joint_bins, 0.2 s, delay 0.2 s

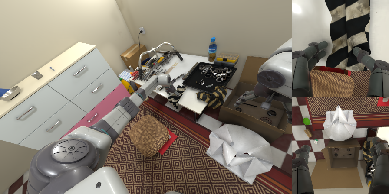R joints 102 11 -79 89 74 -98 -14, 676 44 658, 0 0 -100, 0 100 0, 126, tips 0 -75 146, 12 74 147, -12 74 147. L joints 65 40 -27 35 -128 57 -111, 748 556 379, 24 5 -97, 1 -100 -5, 55, tips 0 36 145, 12 -34 146, -12 -39 148. Torso joints 29. Camera 313 69 1135, 27 65 -71, 67 -66 -35

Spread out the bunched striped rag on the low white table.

128 128 128 128 128 128 128 255 128 128 128 128 128 128 128 128 128 131 126 123 131 117 134 158 108 128 128 128 128 128 128 128 133 127 128
